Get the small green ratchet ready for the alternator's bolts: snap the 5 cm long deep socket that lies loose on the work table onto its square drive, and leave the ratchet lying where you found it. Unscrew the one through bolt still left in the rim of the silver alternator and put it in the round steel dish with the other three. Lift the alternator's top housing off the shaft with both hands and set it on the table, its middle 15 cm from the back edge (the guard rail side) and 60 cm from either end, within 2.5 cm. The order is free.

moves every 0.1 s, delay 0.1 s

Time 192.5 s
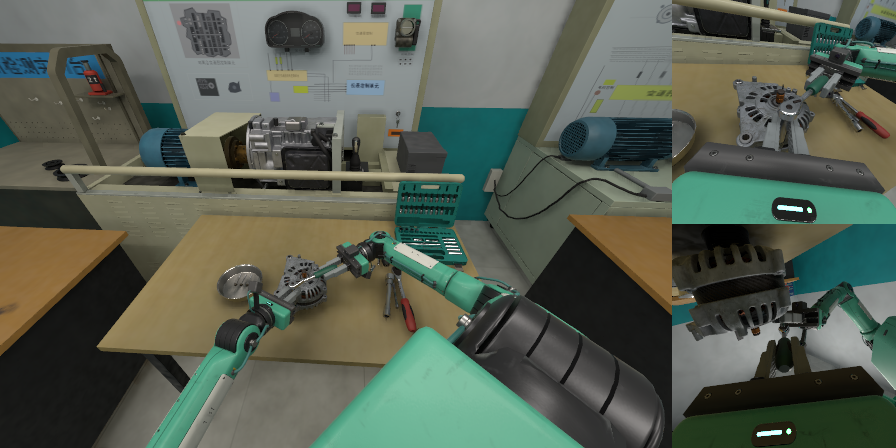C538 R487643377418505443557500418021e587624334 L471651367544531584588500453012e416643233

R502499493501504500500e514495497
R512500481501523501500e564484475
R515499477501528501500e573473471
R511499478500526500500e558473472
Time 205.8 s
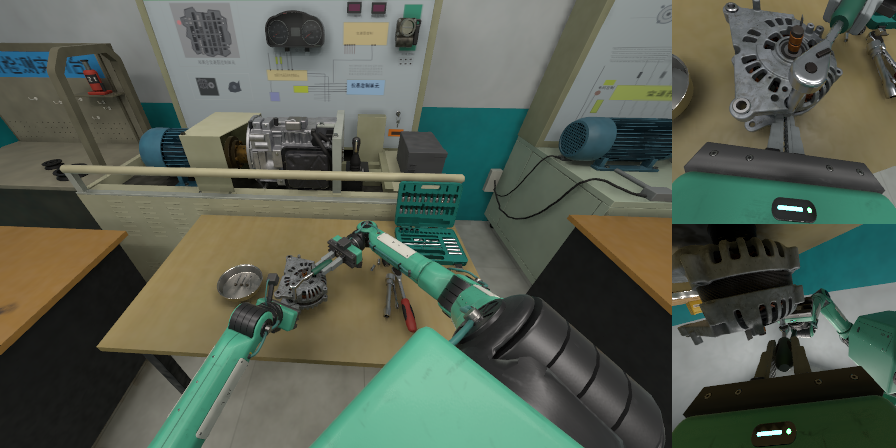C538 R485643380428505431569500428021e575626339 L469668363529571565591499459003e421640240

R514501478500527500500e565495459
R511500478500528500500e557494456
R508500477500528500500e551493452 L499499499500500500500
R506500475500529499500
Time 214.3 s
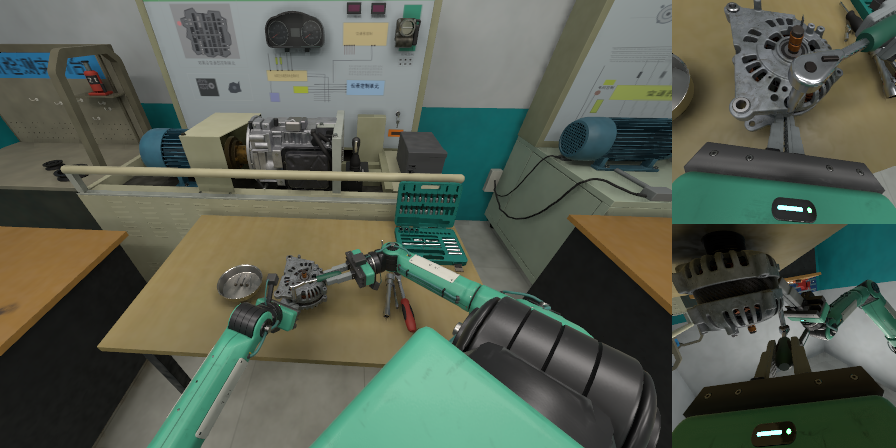C538 R489643373408505461539500408021e599624324 L469668363529571565591500459003e420640240

R486498513500472500500e431503544
R490498506500482500500e452503525
R500499492500505500500
R511500482500522500500
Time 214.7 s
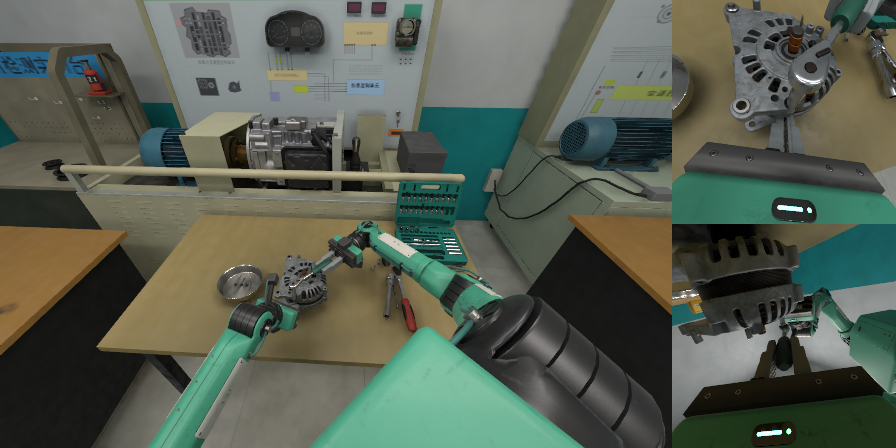C538 R486642380427505432568500427021e580625337 L469667363529571564591499459003e421640240

R513501477500527500500
R509500477500527499500
R507500476500529499500 L500499499
R506501474500531499500 L500499499
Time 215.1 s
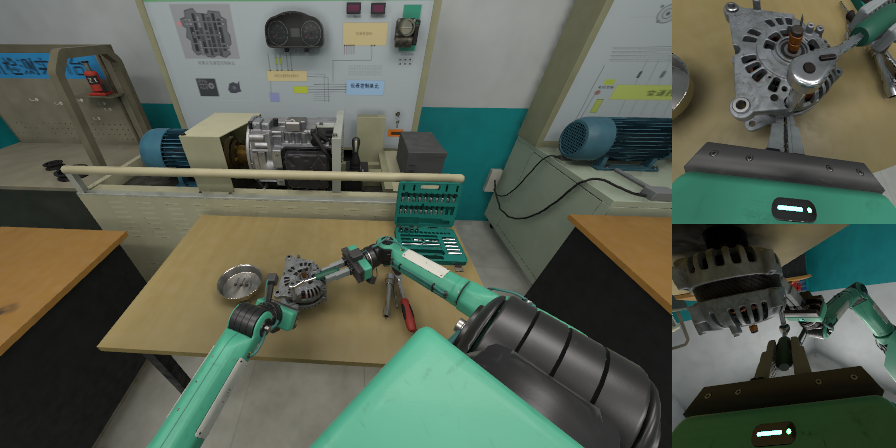C538 R489642373407505463537500407021e598626322 L468667363529571564591500459003e420640241

R503501472500531500500
R500500472500531500500 L500499499
R497500473500532499500
R494500474500533499500
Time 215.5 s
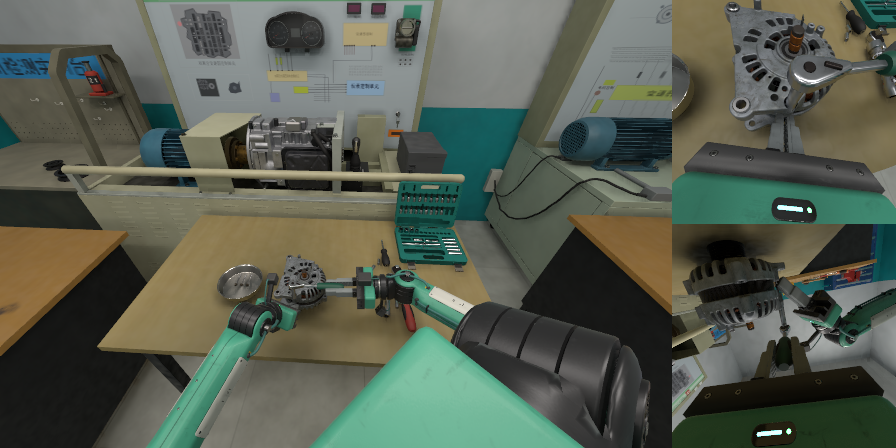C538 R491643363401505510490500400021e612627294 L468668363529571564591500459003e420640241

R492499475500533500500
R491499478500530500500
R497498492500510500500
R507499510500484500500
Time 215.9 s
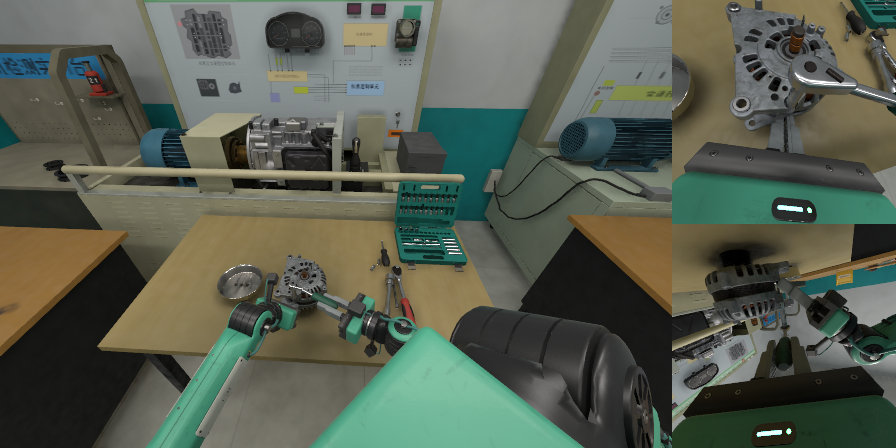C538 R488643353417505555445500417021e612631273 L469668364529571565591500459003e420640242

R511499521500470500500
R509499523500468500500 L501499499
R505498523500468499500e496492561
R502498523500468499500e487492567
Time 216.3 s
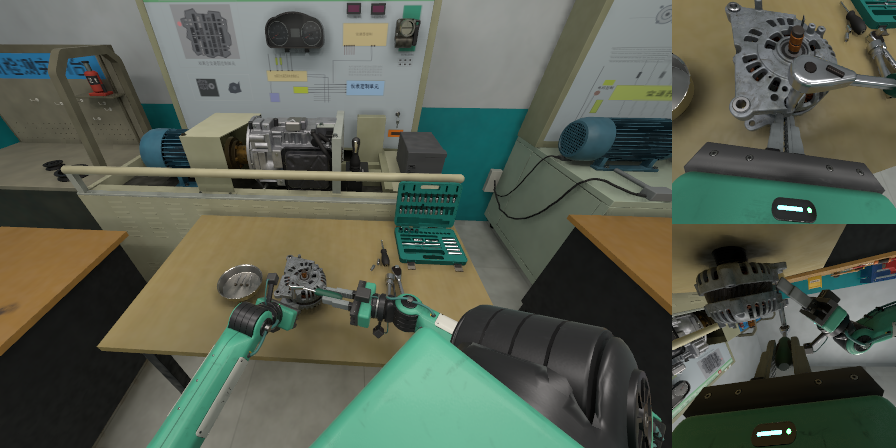C538 R491643361401504516484500401021e612628293 L468668364529571565591500460003e420640241

R498498523500468499500e478493570
R495498523500469499500e468493570
R493499520500470499500e460495564
R491499517500471499500
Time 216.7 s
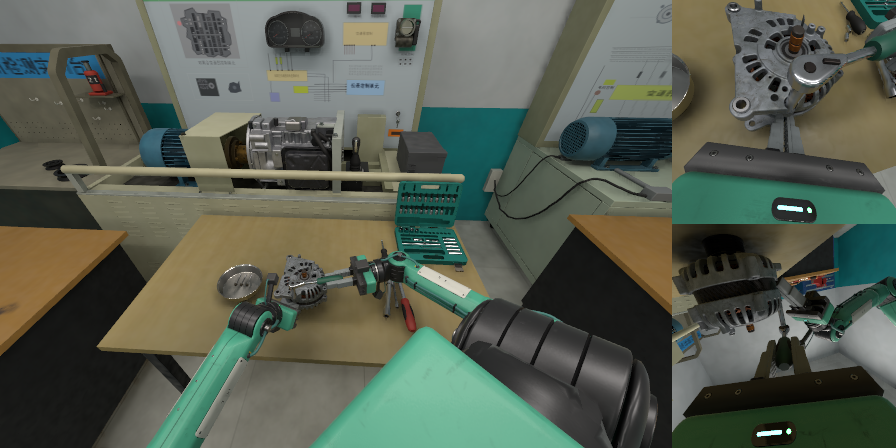C538 R490643371404505473527500404021e604626315 L469667363529571565591500459003e420640241

R489499515500472500500
R487499513500472500500e434501545
R488498508500479500500e445502530
R499498495500502499500e505496500
